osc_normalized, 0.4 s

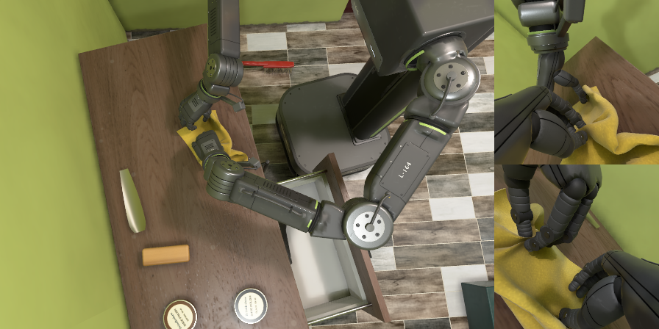R 560 51 813, 1 0 -100, 96 29 1, 22, tips 13 22 104, 18 57 105, 3 57 105, -10 57 102, -23 59 91. L 540 137 842, 3 -14 -99, -17 98 -14, 0, tips 13 -38 102, 18 -50 105, 3 -47 104, -10 -44 102, -23 -45 92. Camera 528 391 1719, -7 -21 -98, -96 27 1

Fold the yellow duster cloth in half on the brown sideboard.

[0.008, -0.129, -0.001, 0.010, -0.004, -0.047, 0.39, 0.000, 0.000, 0.000, 0.001, 0.006, -0.005, -0.004, -0.002, -0.006, 0.000, 0.000, 0.000, 0.000, 0.000, 0.000, 0.019, -0.086, -0.098, 0.114, 0.026, -0.019, 1.00, 0.000, 0.000, 0.000, 0.000, 0.000, 0.000, 0.000, 0.000, 0.000, 0.000, 0.000, 0.000, 0.000, 0.000, 0.000]
